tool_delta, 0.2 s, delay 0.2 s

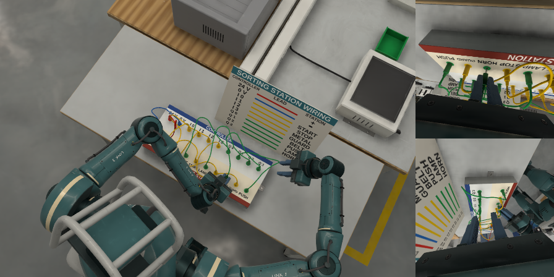R 274 1297 274, -55 82 16, -28 0 -96, 28. L 79 1423 262, 43 76 48, -75 0 66, 11. Base. Camera 1511, 1 96 28, 100 -1 0

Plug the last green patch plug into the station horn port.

R500500500 L502500500500499500489
